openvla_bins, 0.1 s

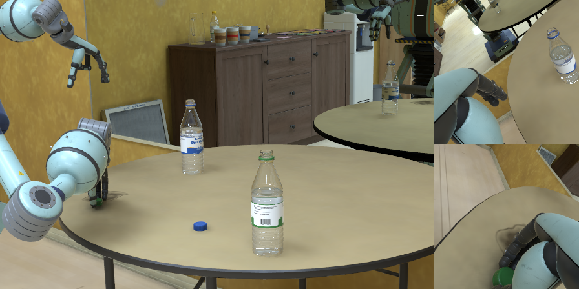R -307 136 1800, 3 97 23, -16 -22 96, 24, tips 16 26 124, 20 64 125, 4 67 125, -12 60 122. L -356 -175 1999, 3 97 22, -68 18 -71, 96, tips 15 12 123, 23 -106 124, 6 -106 125, -10 -40 66. Camera 1294, -3 -97 -22

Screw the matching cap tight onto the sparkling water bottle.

128 130 128 128 128 128 23 128 128 128 128 128 128 128 128 128 128 128 128 128 128 128 128 128 128 255 128 128 128 128 128 128 128 128 128 128 128 128
